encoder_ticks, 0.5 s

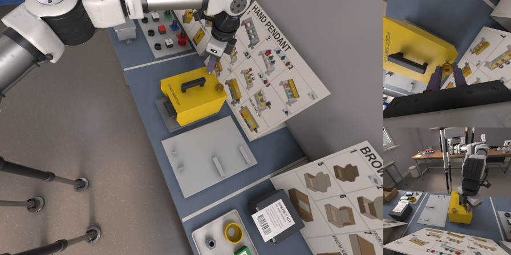R joints -40 99 91 55 82 93 -147, 894 143 181, 1 0 -100, 75 67 1, 27. Torso joints 641. Base. Camera 586 -208 652, 28 32 -91, 90 -41 14
1594,3171,3087,2669,2983,3108,380,27,641,0,0,2048

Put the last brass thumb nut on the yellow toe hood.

1592,3156,3096,2674,2988,3097,375,0,641,0,0,2048
